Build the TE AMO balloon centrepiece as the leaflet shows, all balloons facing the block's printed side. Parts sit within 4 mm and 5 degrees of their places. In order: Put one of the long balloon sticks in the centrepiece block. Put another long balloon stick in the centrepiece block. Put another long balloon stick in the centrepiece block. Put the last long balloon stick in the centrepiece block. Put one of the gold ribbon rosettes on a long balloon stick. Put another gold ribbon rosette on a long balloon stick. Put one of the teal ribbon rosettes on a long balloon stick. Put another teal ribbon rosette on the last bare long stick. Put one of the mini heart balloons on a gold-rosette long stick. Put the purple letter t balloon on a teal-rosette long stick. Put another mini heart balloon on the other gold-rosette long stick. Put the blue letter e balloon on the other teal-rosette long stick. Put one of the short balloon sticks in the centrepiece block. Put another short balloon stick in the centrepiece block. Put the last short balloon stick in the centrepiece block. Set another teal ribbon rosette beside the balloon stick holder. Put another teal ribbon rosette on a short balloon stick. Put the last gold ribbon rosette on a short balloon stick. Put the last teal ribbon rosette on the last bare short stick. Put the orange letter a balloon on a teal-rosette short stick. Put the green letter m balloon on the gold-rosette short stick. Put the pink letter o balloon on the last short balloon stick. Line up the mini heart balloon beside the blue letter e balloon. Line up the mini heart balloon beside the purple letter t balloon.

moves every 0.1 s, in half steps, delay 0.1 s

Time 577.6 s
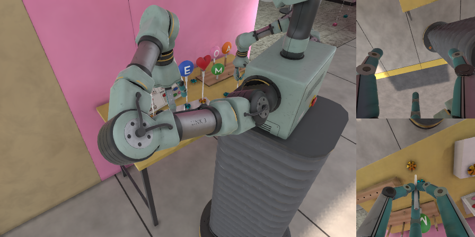C542 R585702562501600500405501531004t500490646i510505647m492505647e645610545 L487613389499600499566501575142t500582647i571459647m429459647e474581326

R396500405500488500500
R394502407500488500500e383498518
R392504407500490500500e373498512
R390506411500488500500e370500506
R388506417500488500500i497500498e364506497
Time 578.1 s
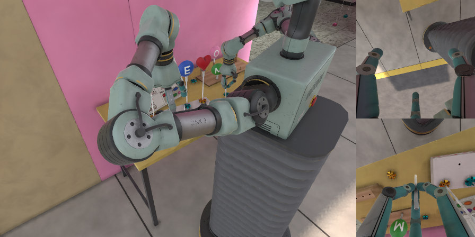C542 R561703542502600500403502522004t500490646i510505647m492505647e618610550 L487613389499600499566501575142t500582647i571459647m429459647e474581326

R383508423498488500500e363512489
R379506432498488502500e364510481
R380512444500488502500i497499499e366514473
R389518457500488502500e384520470
R418530473500490500500e412534472
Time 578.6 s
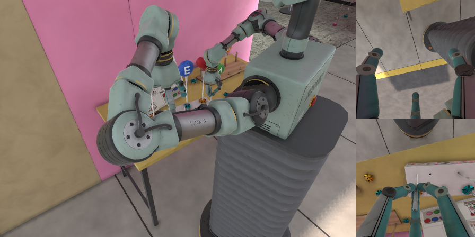C542 R539705529502600500401502515004t500490646i509506646m492505647e596611548 L487613389499600499566501575142t500582647i571459647m429459647e474581326

R449536485e447536479
R478530495
R494518498
hold
hold
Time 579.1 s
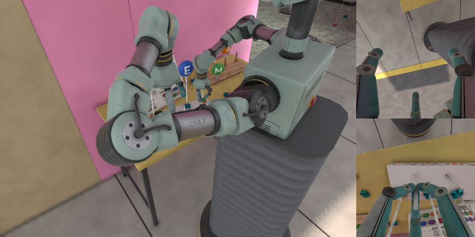C542 R527711526502600499401502510004t500490646i509506647m491505647e585617544 L487613388499600500566501575142t500582647i571459647m429459647e474581326

hold
hold
hold
hold
R504498504
hold
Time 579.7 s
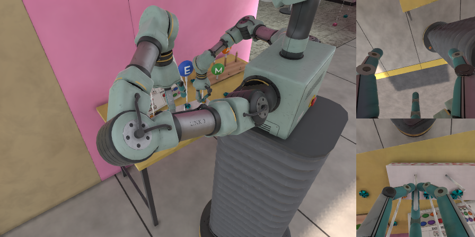C542 R527711525502600500401502510004t500490646i509506647m491505647e584617544 L487613388499600500566501575142t500582647i571459647m429459647e474581326

hold
R504498500
hold
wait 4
R502500506
R501502510
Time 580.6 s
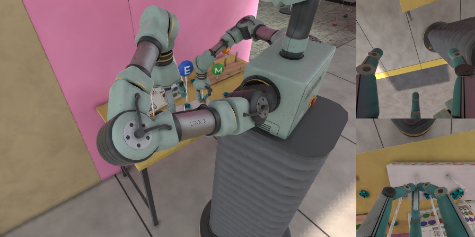C542 R527712526502600500401502510004t500490646i509506647m491505647e585617544 L487613388499600500566501575142t500582647i571459647m429459647e474581326

hold
hold
R502500502
hold
hold
hold
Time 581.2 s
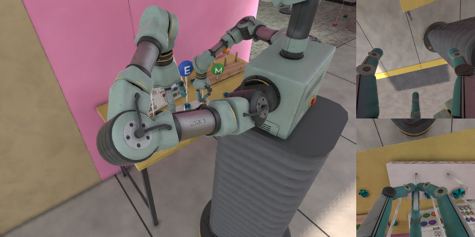C542 R527712527502600500401502510004t500490646i509506647m491505647e585618544 L487613388499600500566501575142t500582647i571459647m429459647e474581326

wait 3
R502504498
R502512498
R504518498
R504518498
R504512500
hold
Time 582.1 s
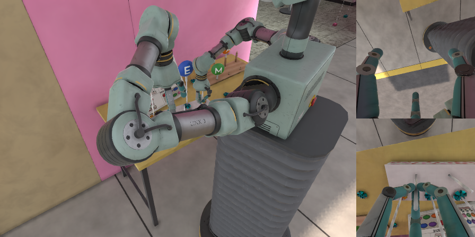C542 R527715527502600500401502510004t500490646i509506647m491505647e585620544 L487613388499600500566501575142t500582647i571459647m429459647e474581326

hold
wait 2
Ri498499499
hold
hold
R504512498502500502500
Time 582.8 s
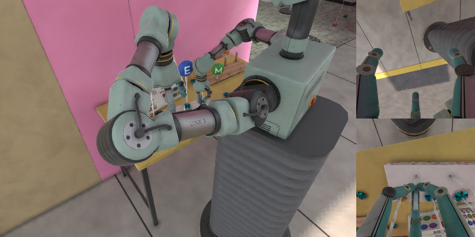C542 R527716527502600500401502510004t500490646i509505647m491505647e585620544 L487613388499600500566501575142t500582647i571459647m429459647e474581326

R506524496504500502500
R506534496506500502500
R502534496
R502532498504500502500
R502526500
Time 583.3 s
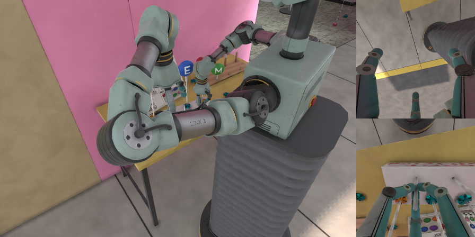C542 R528721527501600502401501510004t500490646i509505647m491505647e584623543 L487613388499600500566501575142t500582647i571459647m429459647e474581326

hold
hold
hold
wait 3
Rt500501500i499499500m501500500
Rt500501500i499500500m500500501
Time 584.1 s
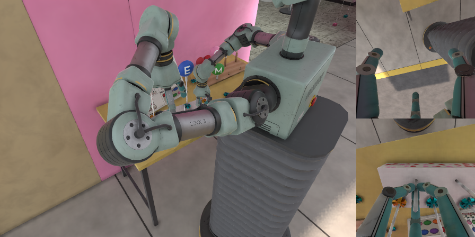C542 R527724527501600503401500510004t500490646i510506647m491505647e583626542 L487613388499600500566501575142t500582647i571459647m429459647e474581326

Rt500498500i501501500m499501500
Rt500497500i503501500m498501500
Rt500495500i504502500m496502499
Rt500492500i507504500m492505500
Rt500491500i507504500m491505500
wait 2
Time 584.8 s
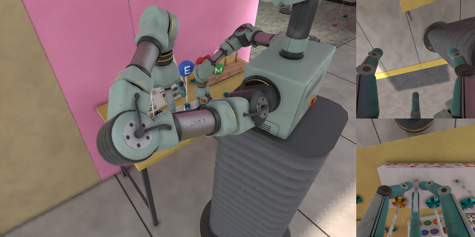C542 R527724527501600503401500510023t500480646i517510647m483509647e583626542 L487613388499600500566501575142t500582647i571459647m429459647e474581326

hold
R502484500
R504460500
R502432498
R502410496
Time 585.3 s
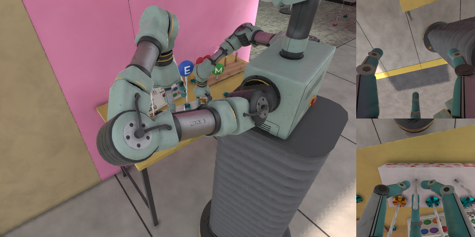C542 R527722527501600503401500510027t500478646i518511647m481511647e583625543 L487613388499600500566501575142t500582647i571459647m429459647e474581326

R516402493498504500500t500499501i501501500m499501500
R545408489498512500500
R576434497498518500500t500493500i506504500m494504500
R601472517498524500500
R611506541498524500500t500494500i506503500m495503500
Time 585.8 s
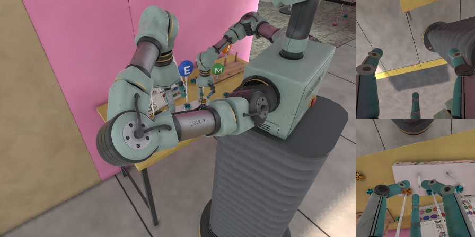C542 R532705525500600503401500515031t500476647i520512647m479512647e590612546 L486613388499600500566501575142t500582647i571459647m429459647e474581326

R610530559498522500500t500494500i506503500m495503500
R605542571498520500500t500493500i506503500m494503500
R597550580498516500500t500494500i506503500m495503500
R592552588498514500500t500495500i505503500m495503500e588522502
R584550597498512500500t500496500i504502500m496502500
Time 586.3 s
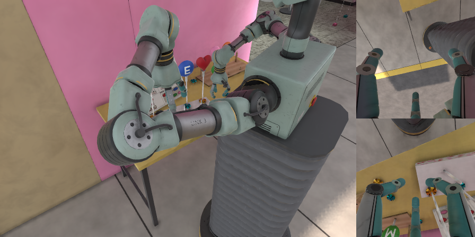C542 R554710536500600501405500530052t500465647i529517647m471517647e612615550 L487613389499600500566501575142t500582647i571459647m429459647e474581326

R577548601500512500500t500496500i504502500m496502500
R569546606500510500500
R563544610500510500500
R558544614500510502500i501501500
R554542617500508502500
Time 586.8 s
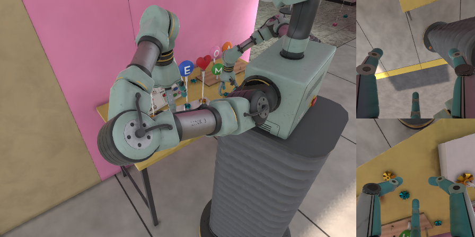C542 R569721557500600500407500538063t500461647i534519647m466519647e625619549 L487613389499600500566501575142t500582647i571459647m429459647e474581326

R548540617502508502500
R539534608502506500500
R528528592502504500500
R518518565
R510510537
